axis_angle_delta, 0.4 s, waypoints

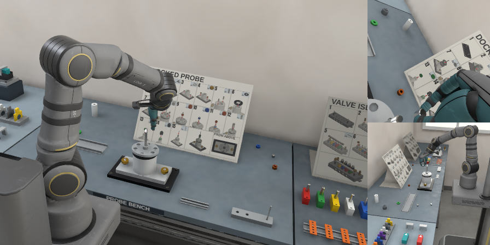R 439 -93 1029, 1 -1 -100, 90 43 1, 1, tips 13 30 104, 13 50 105, 5 38 52. Base. Camera -496 -399 1592, 86 19 -48, 26 -96 9

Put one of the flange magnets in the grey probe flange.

position: -2.3 -2.1 -3.0; rotation: 0.16 0.22 0.96 2.5; gripper: 0.0; thumb: 0.0 0.7 -0.2; index: 0.1 -0.7 -0.2; middle: 0.0 0.0 0.0
base: 0.0 0.1 0.0
